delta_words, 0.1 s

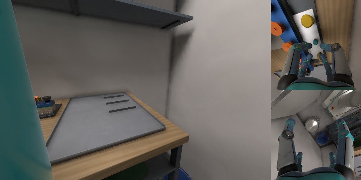R 400 74 7, 0 100 0, -64 0 77, 126, tips 0 -73 123, 72 0 123, 0 72 123, -72 0 123. L -551 132 457, 2 100 -2, -80 3 59, 32, tips 0 23 123, 23 0 123, 0 -23 123, -23 0 123. Base. Head 50 15. Camera 1117, 0 26 97, 100 0 0

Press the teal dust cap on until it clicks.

R right 0 tipaway 0t500500500i500500500m500500500 L left 8 up 40 away 6 tipleft 1 open 6t500503500i503500500m500497500r497500500
